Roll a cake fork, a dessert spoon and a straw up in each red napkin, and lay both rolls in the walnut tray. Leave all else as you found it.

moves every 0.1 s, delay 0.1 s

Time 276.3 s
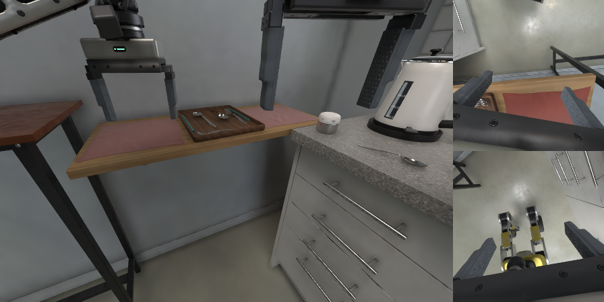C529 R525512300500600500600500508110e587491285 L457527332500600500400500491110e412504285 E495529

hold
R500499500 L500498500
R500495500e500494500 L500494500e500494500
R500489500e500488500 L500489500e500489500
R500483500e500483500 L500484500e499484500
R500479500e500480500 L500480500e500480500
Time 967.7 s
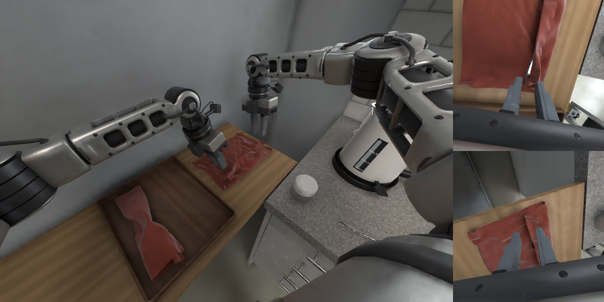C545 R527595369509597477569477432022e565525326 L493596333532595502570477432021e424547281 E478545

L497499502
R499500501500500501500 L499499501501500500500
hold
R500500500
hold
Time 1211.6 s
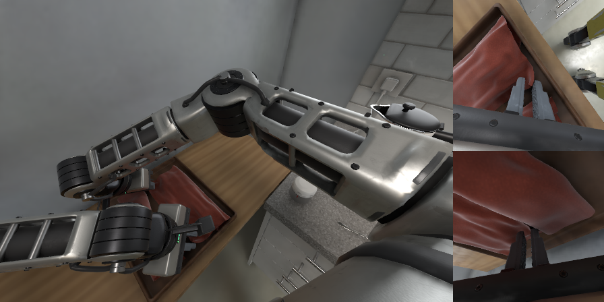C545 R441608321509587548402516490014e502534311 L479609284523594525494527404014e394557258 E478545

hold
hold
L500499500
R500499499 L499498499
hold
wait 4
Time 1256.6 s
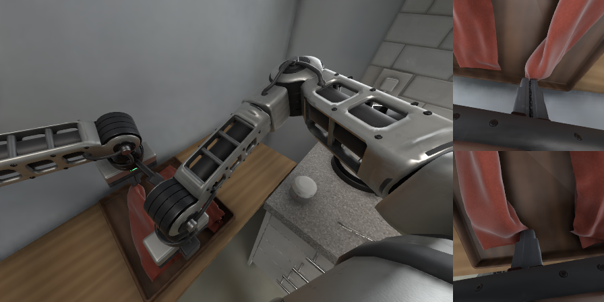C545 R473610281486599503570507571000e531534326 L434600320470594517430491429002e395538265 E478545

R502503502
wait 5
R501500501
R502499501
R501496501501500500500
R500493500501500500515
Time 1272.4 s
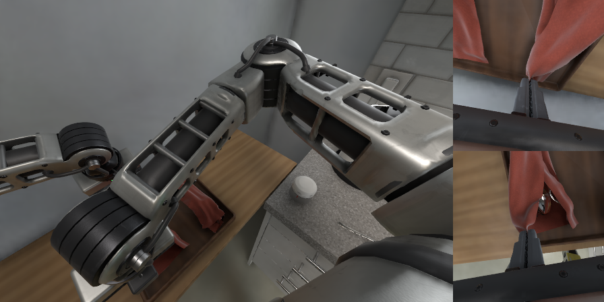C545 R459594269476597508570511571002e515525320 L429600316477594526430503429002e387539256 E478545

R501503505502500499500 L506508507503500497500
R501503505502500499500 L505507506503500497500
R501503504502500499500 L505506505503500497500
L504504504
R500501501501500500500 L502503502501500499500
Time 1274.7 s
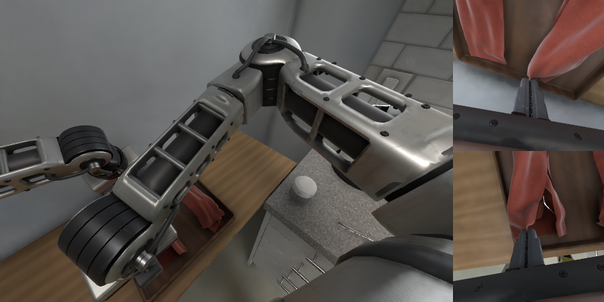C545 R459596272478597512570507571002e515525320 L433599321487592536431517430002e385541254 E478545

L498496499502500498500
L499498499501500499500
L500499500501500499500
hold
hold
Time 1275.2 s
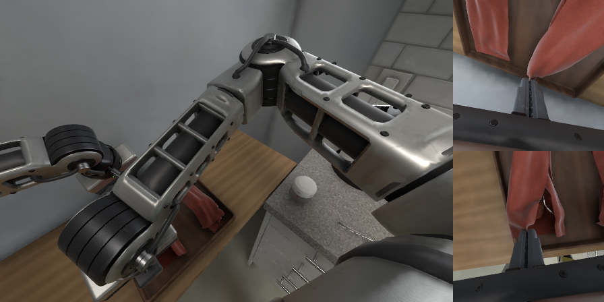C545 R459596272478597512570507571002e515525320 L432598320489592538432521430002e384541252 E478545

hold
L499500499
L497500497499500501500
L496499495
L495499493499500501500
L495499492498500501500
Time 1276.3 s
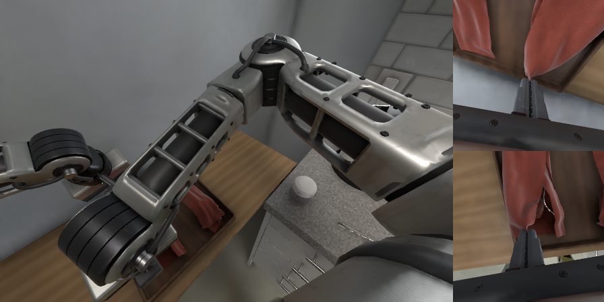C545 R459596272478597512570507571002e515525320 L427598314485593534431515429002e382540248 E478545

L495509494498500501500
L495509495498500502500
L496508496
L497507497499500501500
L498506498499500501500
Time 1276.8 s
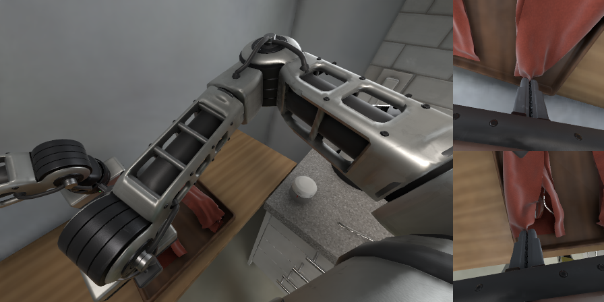C545 R459596272478597512570507571002e515525320 L425603312483593531431511429002e381541246 E478545

L498505499499500501500
hold
hold
hold
L502499502499500501500
L504499504498500502500
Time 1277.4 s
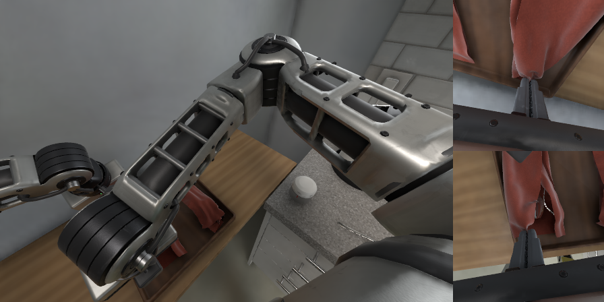C545 R459596272478597512570507571002e515525320 L424604311482594530431510429002e382541247 E478545

L507499506498500503500
L508500507497500503500
L509502508496500504500
L509503509495500505500
L509504508496500505500
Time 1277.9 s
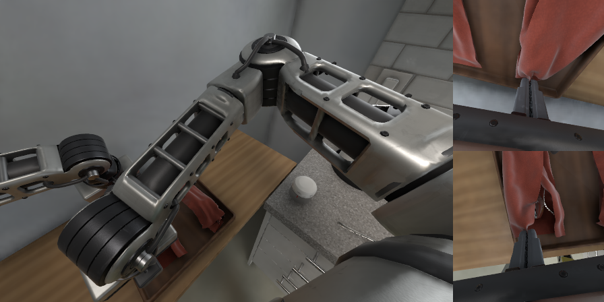C545 R459596272478597512570507571002e515525320 L428604315476594525430501429002e388541257 E478545

L507505507497500504500
L504505504497500503500
L502504503498500501515
L501503501499500501512
hold
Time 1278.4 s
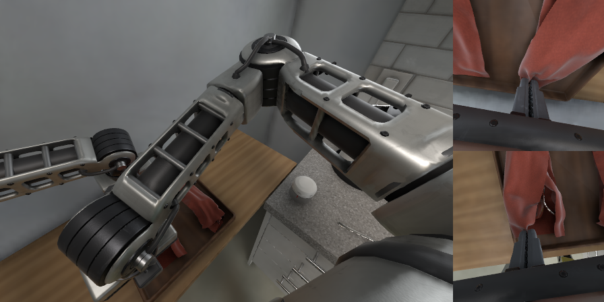C545 R459596272478597512570507572002e515525320 L431607318471594519430493429017e392542262 E478545

L500500500
hold
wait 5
R501499500 L500499500500500499504
R501497500 L500497500
R501495500 L501494500
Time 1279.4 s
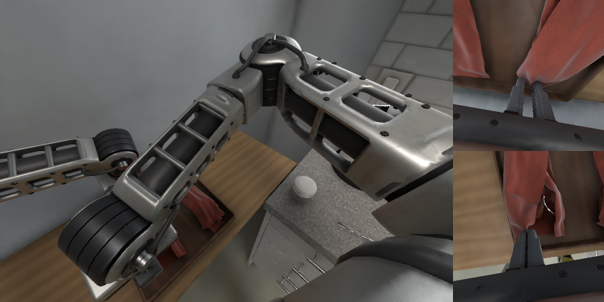C545 R460596272478597512570507571002e515525320 L431606318471594519430493429018e392542262 E478545

R502494499 L501492500499500500503
R502492498 L502491501499500499500
R502490498 L503490501499500499503
R502491498 L502490500499500498500
R502492498 L501490498498500498503
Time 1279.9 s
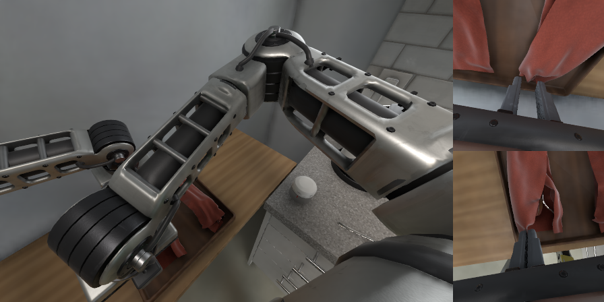C545 R461591271478597512570507571002e516522320 L432602318472594518430493429024e392540262 E478545

R502491498 L501490497497500498500
R502491499 L503491498497500497504
R502492500 L503491499497499497500
R502492501 L503492498497499497500
R503493501 L504492498497500497500
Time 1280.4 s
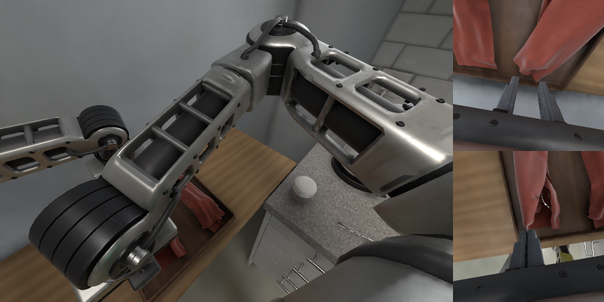C545 R462587270478597512570507571002e517520320 L433596317477596513430493429031e392538262 E478545

R503493501 L503493498498500497503
R503494500 L502494499498500498500
R502496500 L501496499
R501498500 L501498500
hold
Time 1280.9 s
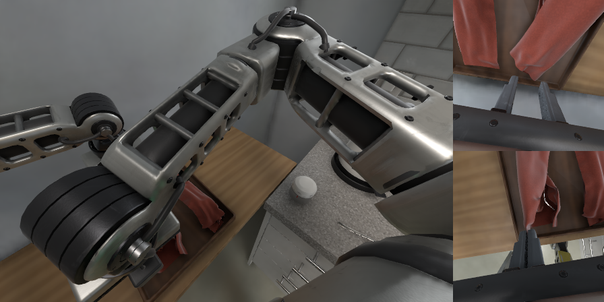C545 R463584271478597512570507571002e518518321 L434593316481598510430493429034e392537262 E478545

hold
hold
hold
hold
hold
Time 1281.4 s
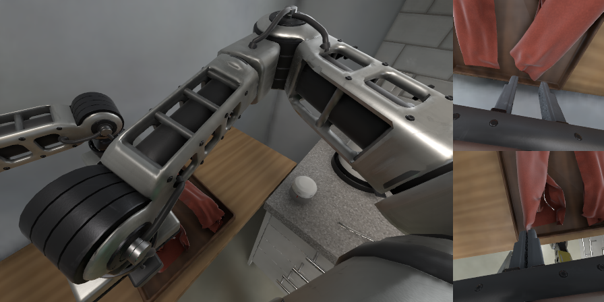C545 R463584271478597512570507571002e518518321 L434593316481598510430493429034e392537262 E478545

hold
hold
L502501500500500499503
L503503501499500499496
L506506503499500498500
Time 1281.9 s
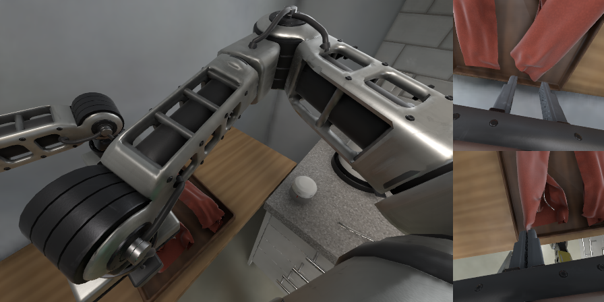C545 R463584271478597512570507571002e518518321 L435594316481598509430493429030e392537263 E478545

L508508504499499498496
L508510503498499497500
L507511503498500497497
L506513502499500497500
L505514501499500497500
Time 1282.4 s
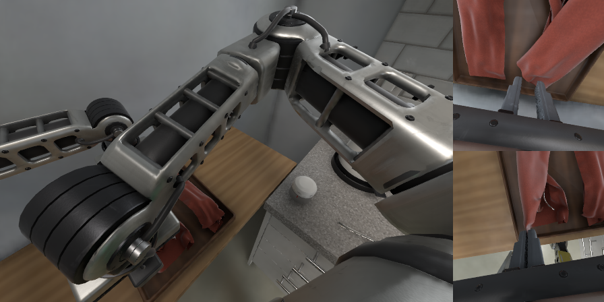C545 R463584270478597512570507571002e518518321 L439600318486599506430495428023e395540265 E478545

L504513501499500498500
L503512501499500498497
L502509501
L501506500500500499500
L501503499500500499500
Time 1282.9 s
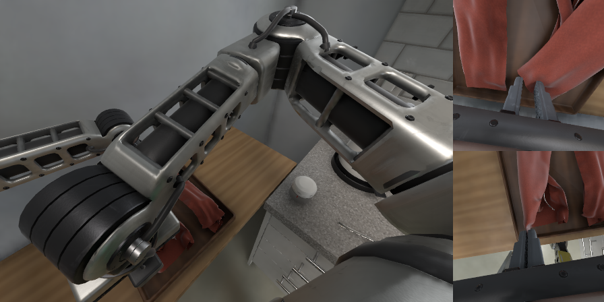C545 R463584270478597512570507571002e518518321 L440605318490599505430496429020e395543265 E478545

hold
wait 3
L501500500
L503499500
L504499500
L504500500
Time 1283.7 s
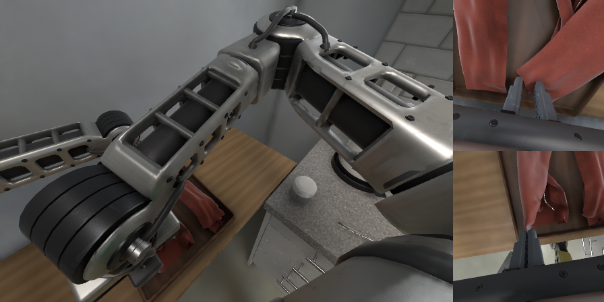C545 R463584271478597512570507571002e518518321 L441605318490599505430497429020e396544265 E478545

L504502500
L504504500500500499500
L503506500500500498500
L502507500
L500507500
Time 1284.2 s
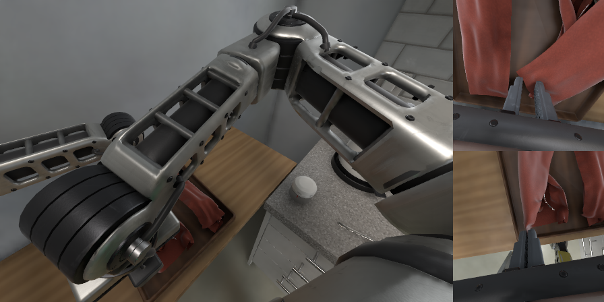C545 R463584271478597512570507571002e518518321 L443607318492600505430498429020e396545265 E478545

L500506499
L500504499
hold
L500501500
hold
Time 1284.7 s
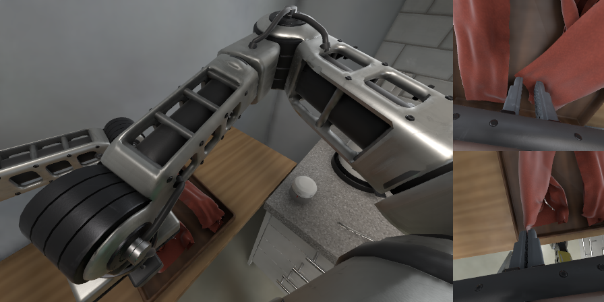C545 R463584271478597512570507571002e518518321 L443610318492600505430498429020e397546265 E478545

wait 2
L500501500
L500502500
L500503500
L500503500
L500503500
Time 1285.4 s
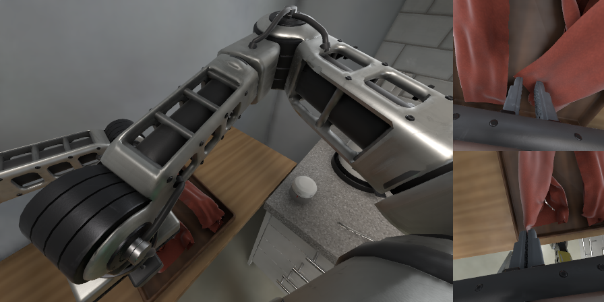C545 R463584271478597512570507571002e518518321 L443610318492600505430498429020e397546265 E478545

hold
hold
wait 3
L499503500
L499503500500500500495
hold
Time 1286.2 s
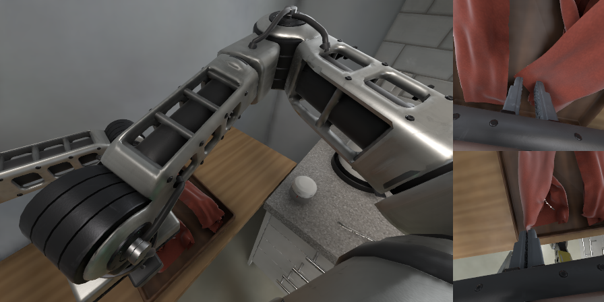C545 R463584271478597512570507571002e518518321 L443610318492600505430498429015e397547265 E478545

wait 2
L499503499500500500497
hold
L499504499
hold
L499503499499500500497
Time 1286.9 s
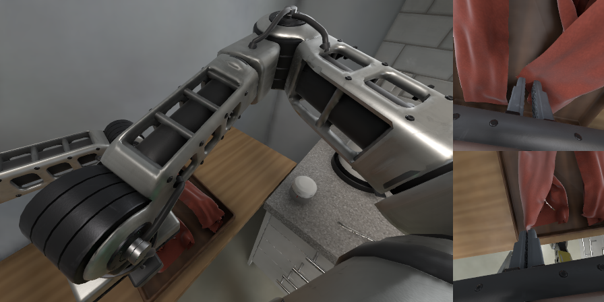C545 R463584271478597512570507571002e518518321 L443610318492600505430499429012e396547265 E478545

hold
hold
hold
L499503499500499500497
hold
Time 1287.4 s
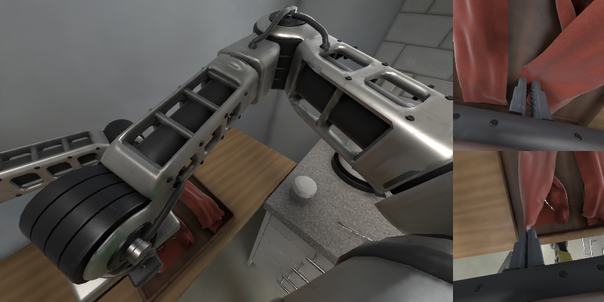C545 R463584271478597512570507571002e518518321 L443610318492600505430498428001e396547265 E478545

L499504499500500500507
hold
L499503499
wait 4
L499504499
hold
hold
L499503499
hold
hold
hold
L499504500
hold
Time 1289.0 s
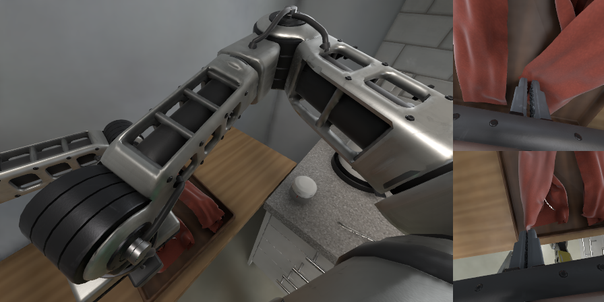C545 R463584271478597512570507571002e518518321 L443610318493600505430498428006e396547265 E478545

L499503499
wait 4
L499504499
hold
hold
L499503499
hold
hold
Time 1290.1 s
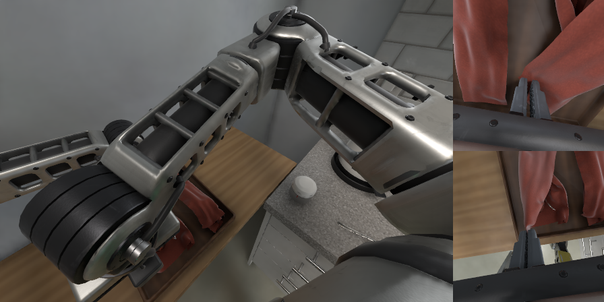C545 R463584271478597512570507571002e518518321 L443611318493600505430498428007e396547265 E478545

hold
L499504500
hold
L499503499
hold
hold
hold
hold
L499504500
hold
hold
L499503499
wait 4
L499504500
hold
L499503499
hold
hold
L499504499500500500495
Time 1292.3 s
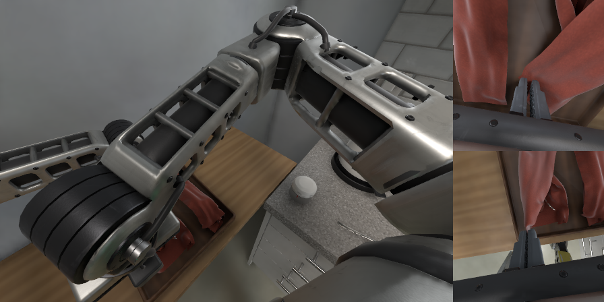C545 R463584271478597512570507571002e518518321 L443610318493600505430498428007e396547265 E478545

hold
L499503499
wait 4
L499504499
hold
L499503499
hold
hold
hold
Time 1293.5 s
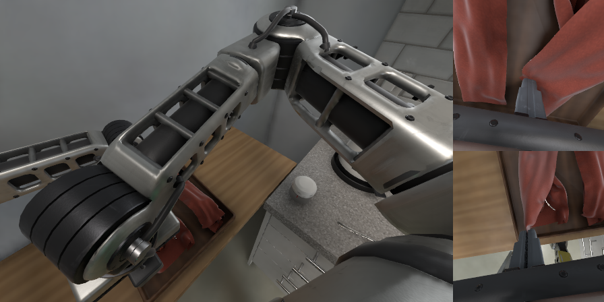C545 R463584271478597512570507571002e518518321 L443610318493600505430499429000e396547265 E478545

L499504500
hold
L499503499
hold
hold
hold
hold
L499504500
hold
L499503499
hold
hold
hold
hold
L499504500
hold
hold
L499503499
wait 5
L499504500
hold
hold
L499503499
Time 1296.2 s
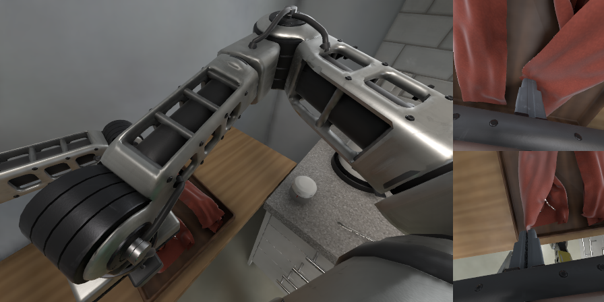C545 R463584271478597512570507571002e518518321 L443610318493600505430499429000e396547265 E478545

hold
hold
hold
hold
hold
L499504500
hold
hold
L499503500
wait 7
R500501501 L500502500
R500502502 L500501500500500501508
R500504503 L500499500
R500506505 L500496499500500501512
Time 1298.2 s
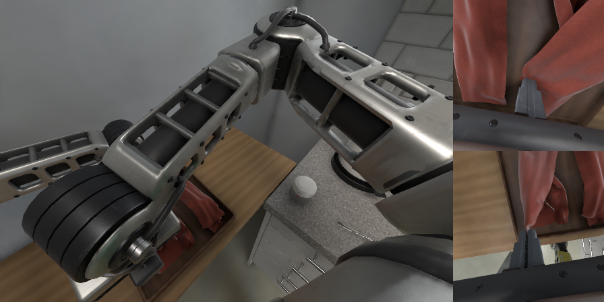C545 R463584271478597512570507572002e519519321 L443610318492600505430498429006e396546265 E478545

R500506505 L500493499500500500500
R500507505 L501491499500500499508
R500507506 L501491499499500499500
R501506506 L501492500499500500503
R501504504501501500500 L502493500
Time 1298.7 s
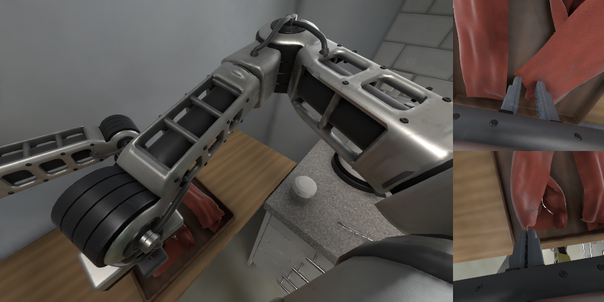C545 R463588274478597512570507572002e521521322 L443606317493600504430498428026e396544265 E478545

R500503502 L502495500
L501497500500500499500
hold
hold
hold
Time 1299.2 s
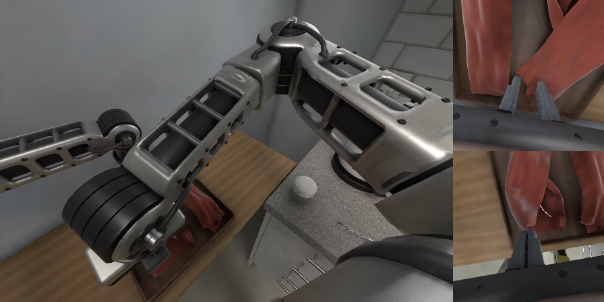C545 R463589275478597513570507571002e521521322 L444604317493600504430498429026e396544265 E478545

L500501499
L502502499499500499500
L503503499499500498500
L504504500499500498500
L504506499499500498500
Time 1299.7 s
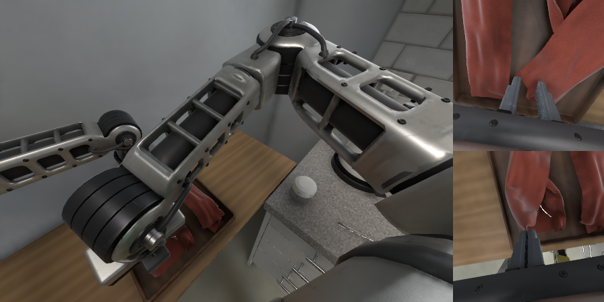C545 R463589275478597513570507571002e521521322 L445606317495600503430499428026e396545265 E478545

L503507499499500498500
L501507499
L500507500499500499500
L501506500
L501504500
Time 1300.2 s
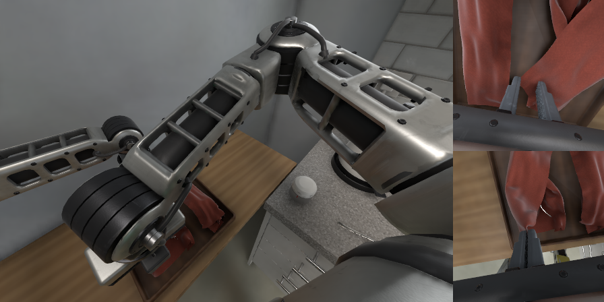C545 R463589275478597513570507571002e521521322 L446609317498600501430499429026e397547265 E478545

hold
hold
hold
hold
L500501500
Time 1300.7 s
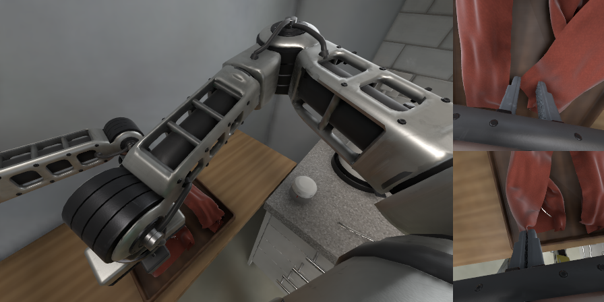C545 R463589275478597513570507571002e521521322 L446610317498600501430499429026e397547265 E478545

L500502500
L500503500
L500503500500500500497
L500504500500500500509
L500504500
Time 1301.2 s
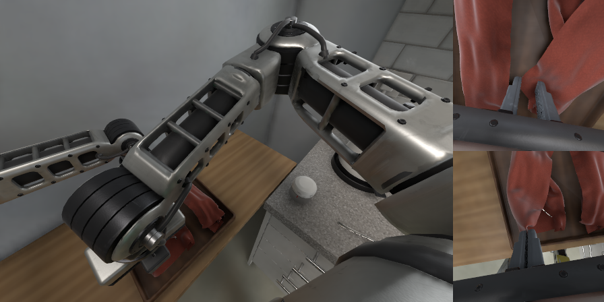C545 R463589275478597513570507571002e521521322 L446611317498600501430499429025e397547265 E478545

hold
hold
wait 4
L499504499500500499495
hold
L500503500
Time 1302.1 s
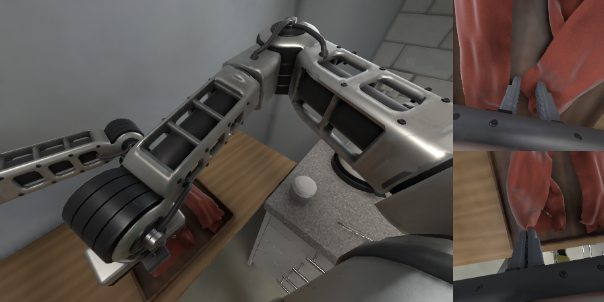C545 R463589275478597513570507571002e521521322 L446611317498600501430499429020e396547265 E478545

hold
L500503500500500500497
L500503500
hold
hold
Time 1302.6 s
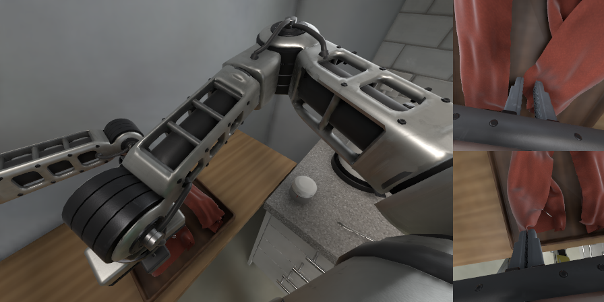C545 R463589275478597513570507571002e521521322 L446611317498600501430499429018e397547265 E478545

L501504500500500500495
hold
L501503500
hold
L500503500500499500497
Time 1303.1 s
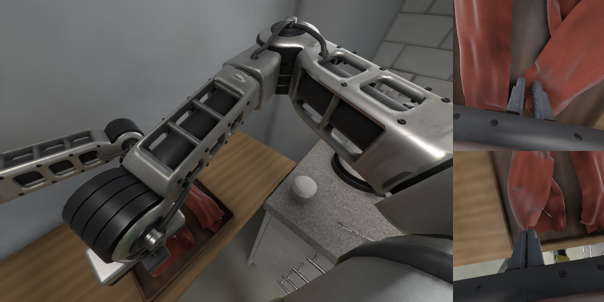C545 R463589275478597513570507571002e521521322 L446611317498600501430499429013e397547265 E478545

hold
hold
L501504500
L501503501500500499497
L501503501500500499506
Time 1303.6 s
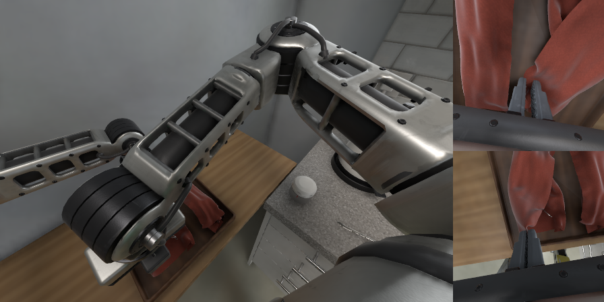C545 R463589275478597513570507571002e521521322 L446611317498600501431499428004e397547266 E478545

L500504500500500500504
hold
L500503499500500500497
hold
L500504500
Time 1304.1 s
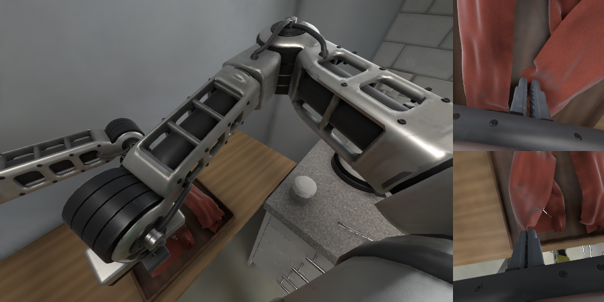C545 R463589275478597513570507571002e521521322 L446611317498600501431499428002e397547265 E478545

L500504500500500500505
hold
L500503500500500500495
hold
hold
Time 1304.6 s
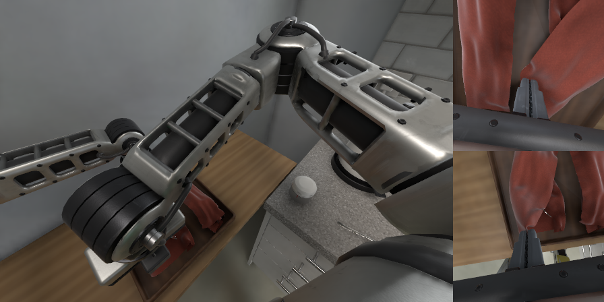C545 R463589275478597513570507571002e521521322 L446611317498600501430499428002e397547265 E478545

hold
L500504500
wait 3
L499502499
L498499499500500501500
R500499500 L497494500501500502500
R500498500499499500500 L497488500501501502500
R500498499 L496486500502501503500
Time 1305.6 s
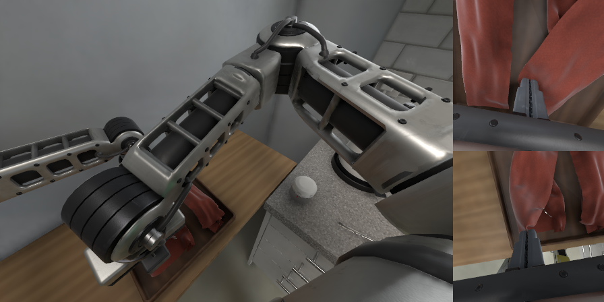C545 R463588275478597512570507571002e521521322 L445608317496600502430499429002e397546265 E478545

R500499498 L493486500502500504500
R500500497499500499500 L491487500502500505500
R499500497 L490486500502500505500
R499500497499500500500 L490487499502500505500
R499500497499500500500 L489487500502500504500
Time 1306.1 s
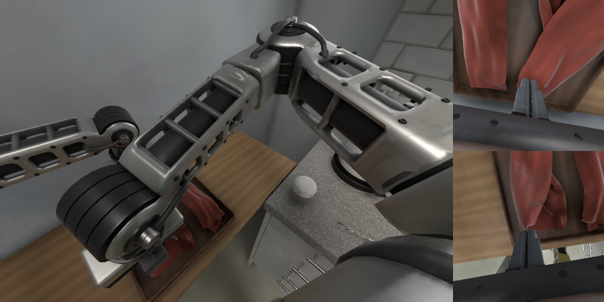C545 R463588273478597511569508572002e520521322 L441600317488599506430496429002e395541265 E478545

R499500496498500500500 L489489499502500504500
R499500496 L489489498502500504500
R500500496498500501500 L489489497502500505500
R500500495498500501500 L488490496502500505500
R499500495498500501500 L488492496501500504500
